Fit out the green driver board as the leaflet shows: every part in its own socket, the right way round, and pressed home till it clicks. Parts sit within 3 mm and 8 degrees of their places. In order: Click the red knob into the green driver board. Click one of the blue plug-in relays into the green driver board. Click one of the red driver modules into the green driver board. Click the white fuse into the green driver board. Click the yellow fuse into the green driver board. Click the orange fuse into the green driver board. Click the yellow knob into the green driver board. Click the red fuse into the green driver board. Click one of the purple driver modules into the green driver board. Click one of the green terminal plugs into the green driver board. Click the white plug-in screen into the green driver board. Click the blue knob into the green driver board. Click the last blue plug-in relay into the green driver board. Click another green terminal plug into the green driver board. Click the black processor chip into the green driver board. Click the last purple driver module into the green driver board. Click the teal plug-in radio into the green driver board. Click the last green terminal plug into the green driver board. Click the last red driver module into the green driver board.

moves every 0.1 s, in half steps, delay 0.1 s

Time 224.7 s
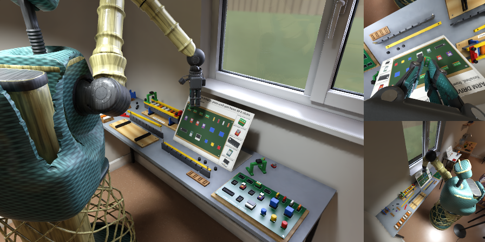C528 R519627538500600501496499600014e432484539

R564490415498534499500e540534537
R564490413498532499500e545540540
R562490411498530499500e550548546
R562490411498530499500e561542535
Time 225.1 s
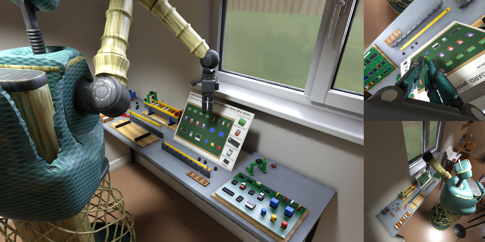C528 R533624518501600501521499598014e442490546

R562490411498528499500e570546533
R562490411498528499500e576536518
R559490412498528499500e582518496
R560490410498528499500e587514486
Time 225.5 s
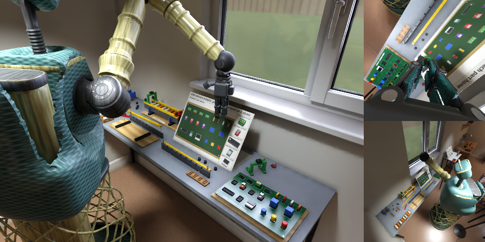C528 R546622499501600501542499591014e457498552

R561490409498528499500e588540505
R560494410498526499500e590546501
R560502415500526497500e594530479
R557516415501526498500e596524466
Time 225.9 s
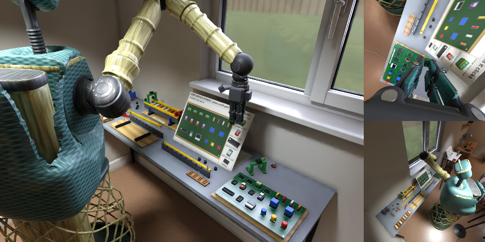C528 R560620480501600500560499580014e477504550

R552536419500524500500e598536470
R536566444498518499500e587544479
R521590471498510499500e572544483
R505604489e561542485
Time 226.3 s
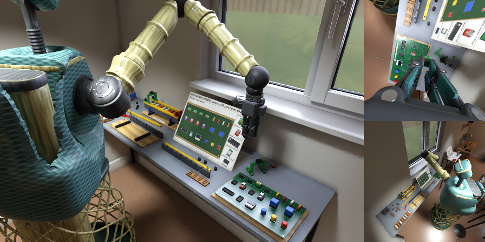C528 R570634464501600500572499570014e502514543

R500606497e553538484
R497606500500500497500e552538483
R498604503e552540483
R496594505e549538481
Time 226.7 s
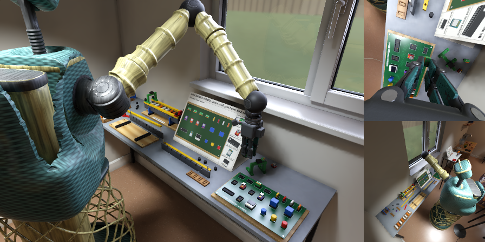C528 R571654464502600500572499569014e511521540

R496582502e541532481
R498564503e532528484
R498550503e525524489
R498534503
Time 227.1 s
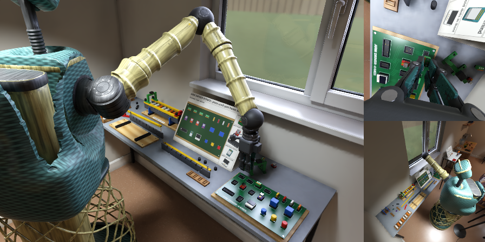C528 R571671464502600500572499569014e520529536

R497524500
R498512499
R498504499
hold
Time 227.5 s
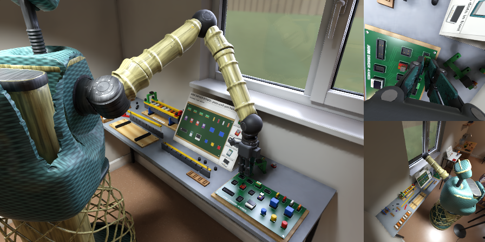C528 R570676464502600500572499569014e523532535

hold
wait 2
R498512499
R498524499
R501520498
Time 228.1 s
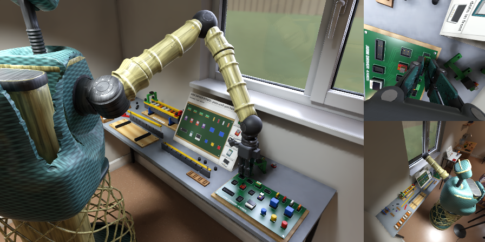C528 R570678464502600500572499569014e524532534

R502508501
R500500503498500499500
R498500503
R496502502
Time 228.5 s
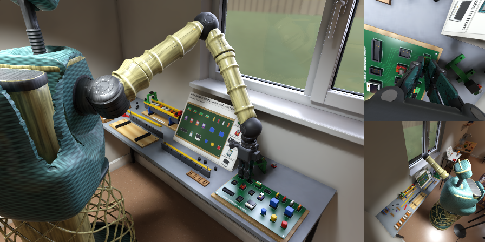C528 R570680464502600499572500569014e526534534

R496502499
R497506498
R498510499
R500518500
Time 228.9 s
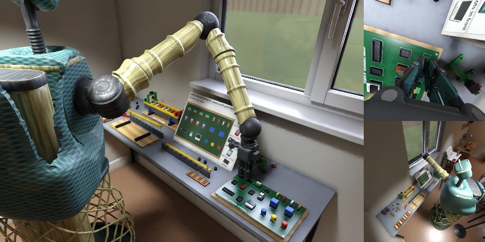C528 R570680464502600500572499569014e526534533

R500524500
hold
hold
R499508502
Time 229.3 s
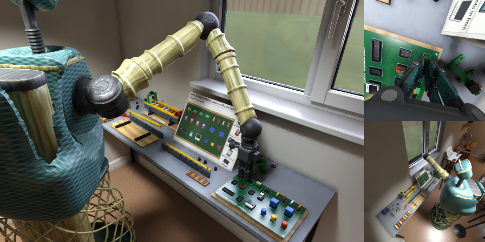C528 R570681464502600500572499569014e527534533

R499496502e491504513
R499492502e493502510
hold
hold
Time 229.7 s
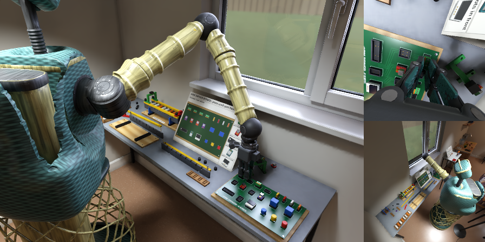C528 R570681464502600499572499569014e526534534

R499492502
R499492502500500500512
hold
hold
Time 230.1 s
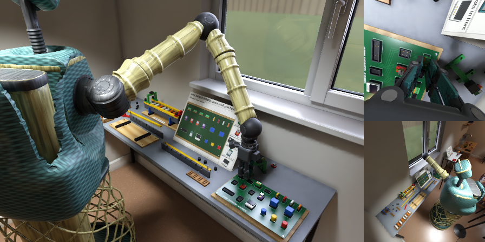C528 R570680464502600499572499569025e526534534

hold
hold
R498500499
hold
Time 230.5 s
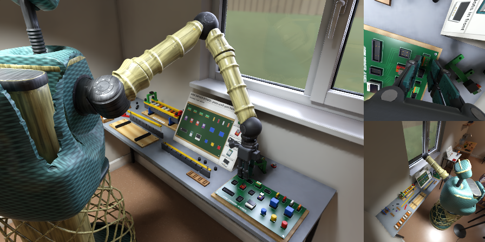C528 R570680464502600499572499569026e525534534

hold
hold
R499474502
R495448506500498500507
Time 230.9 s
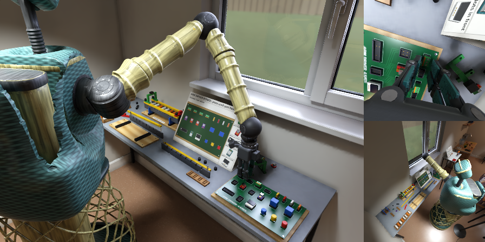C528 R570679464502600499572499569026e525534534

R478430524500488500500
R457426545500478500500e425448542
R445436566500470500500e412450550
R435458579499464502500
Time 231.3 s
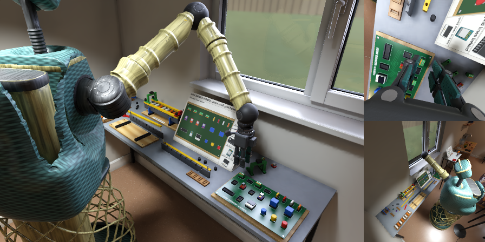C528 R565665471502600500564499577033e514524540

R433476582499460502500
R434486583499458502500
R433492585499458502500e413470535
R429490587500458500500e409474533
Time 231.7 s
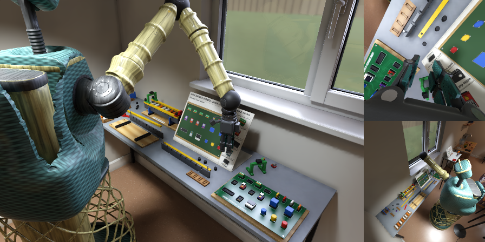C528 R550660489502600499538500593033e494515549

R427488590502458501500e407474529
R430490585500458503500
R433490585500458503500
R434488588500458503500
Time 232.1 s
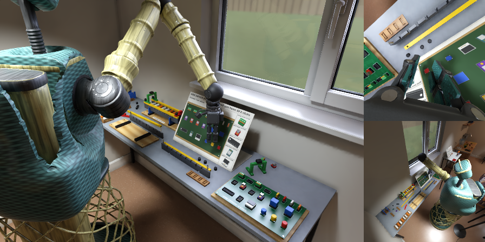C528 R535658508502600499507501600033e474509556

R434486588502458501500e399484516
R434486588500458500500e398488515
R435486586500458500500e401486507
R436484587500458503500e404486502
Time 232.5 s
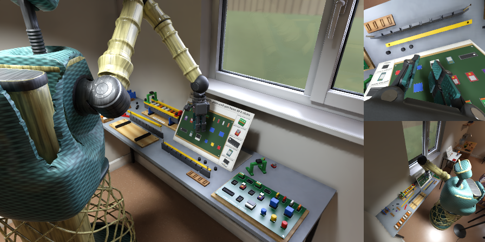C528 R520655528502600499475501597033e451506559

R436484587500458503500e410486494
R436482587502456501500e436466473
R435480589502456501500e457450457
R439480587500458503500e480444449
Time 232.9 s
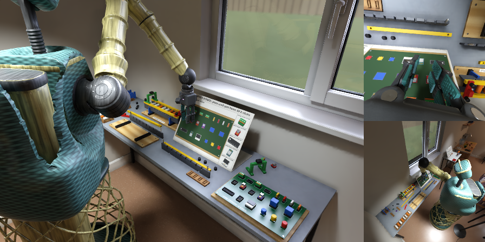C528 R506651547502600500445501583033e431501557

R440480590500456503500e480456456
R440478592502456501500e476466465
R440480590502458501500e481474471
R443480589500458503500e494476474
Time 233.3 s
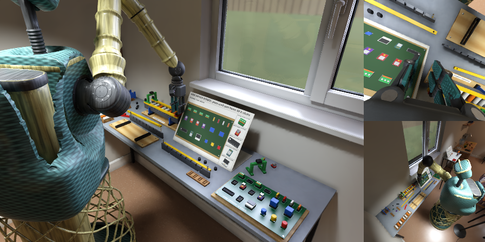C528 R493647567502600500421501561033e424492549

R447484590500458503500e489488485
R446484594502458501500e491492491
R443488595502458501500e498496496
R446488594502460501500e498502503
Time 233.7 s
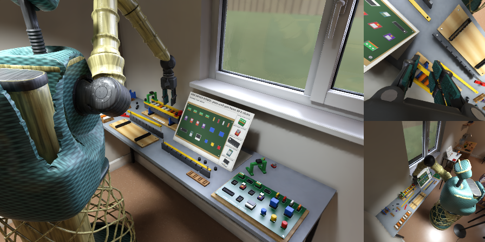C528 R480643587501600500405501532033e420490545

R449492597500460503500e510506507
R451494598500462503500e512510511
R453496599502462501500e500520520
R454496597502464501500e497524525
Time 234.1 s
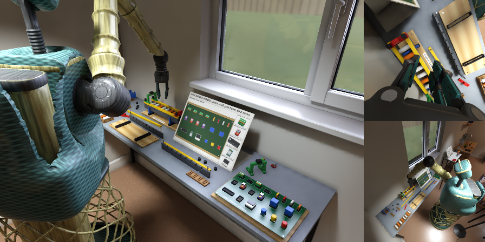C528 R469641608500600500400500503033e420491547

R453498599502464501500e521522525
R456502601502464501500e526526529
R461504601502466501500e514534532
R460506602502466501500
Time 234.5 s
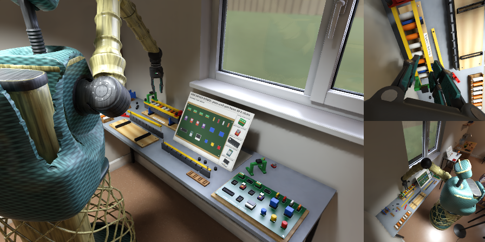C528 R459641630500600500403500475033e421497553

R459504601502466501500
R460506599502468501500
R461510601502468501500
R463516599502468501500
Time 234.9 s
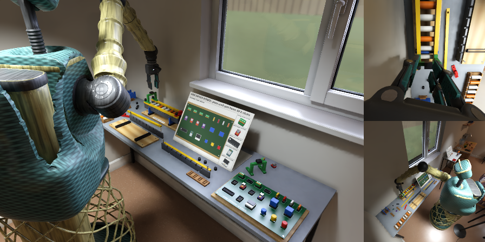C528 R450642652500600500412500452033e421508562

R465526593502470501500
R467534582503472500500
R475536561503480500500
R483536540502486501500
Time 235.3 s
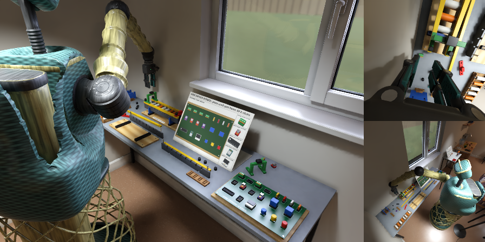C528 R443648671500600500425500434033e423523572

R491538523502492501500
R494542515503496500500
R497544508
R499544502502498501500
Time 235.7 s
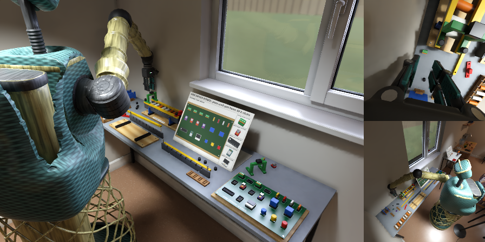C528 R441657676500600500429500430033e423532577

R501544498
R501544498500500500500
R500544500
R499542502
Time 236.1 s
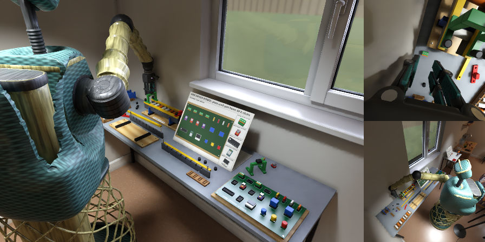C528 R441667676500600500429500429033e424539579

R498542499
R500542497
R501538498
R500532500
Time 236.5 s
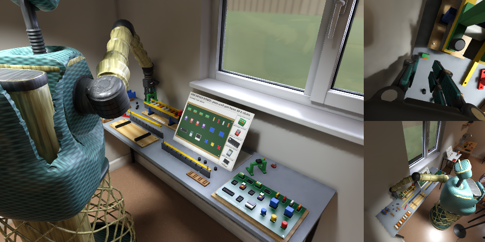C528 R441676676500600500429500429033e425545582

R500520500e509512504
R498512499
R500504500
hold
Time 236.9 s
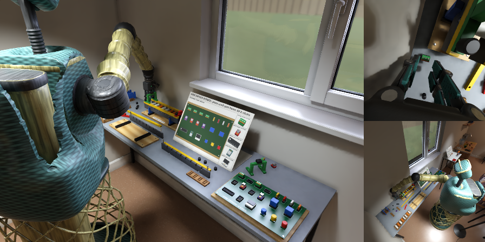C528 R441680676500600500429500429033e426548583

hold
R502514501
R502528501
R500534500
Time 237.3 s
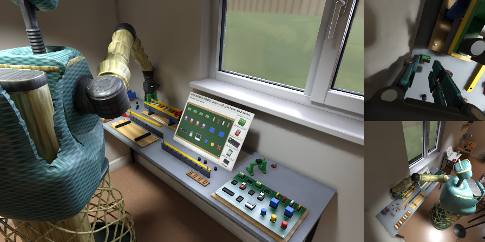C528 R441682676500600500429500429033e426549583

R500530500
R501518498
R500506500
R498502499
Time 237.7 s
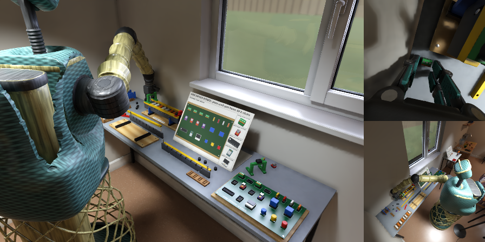C528 R441688677500600500429500429033e427554584

hold
hold
R500500500500500500467
hold
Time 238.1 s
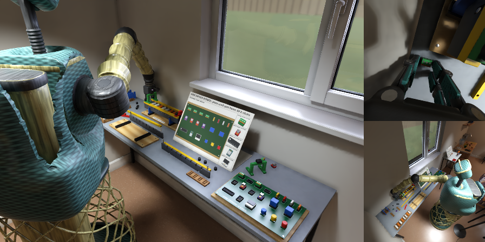C528 R441688677500600500429500429033e426554584

hold
hold
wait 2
R500490500
R500478500
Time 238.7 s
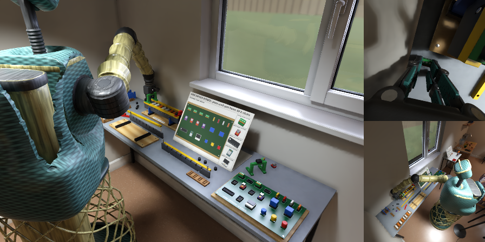C528 R441688677500600500429500429021e426554584

R498466499
R498458499
R500456500
R500456500
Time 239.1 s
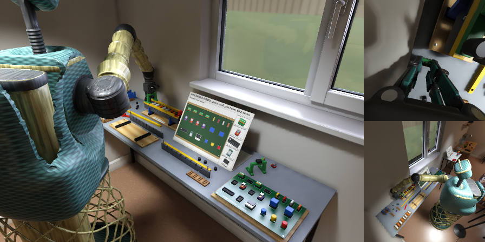C528 R441681676500600501429500429021e426549583

R500456500
R500458497
R498456496500498500500
R496456492500496500500
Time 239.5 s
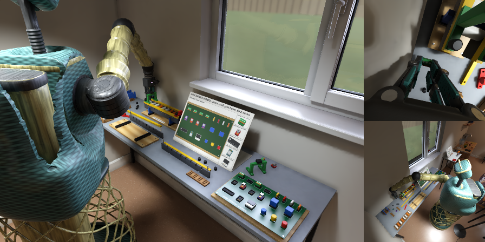C528 R441672676500600501429500429021e425543581

R490450483500490500500
R484448471500482500500
R476448458500472500500
R469454448498466499500
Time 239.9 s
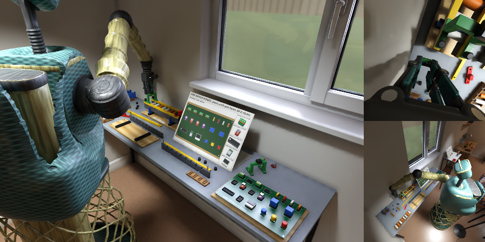C528 R439662673500600501435501424021e424532577

R467464444498464499500
R466474441497464500500
R470478439499464502500e509446467
R474480437499462502500e515446466
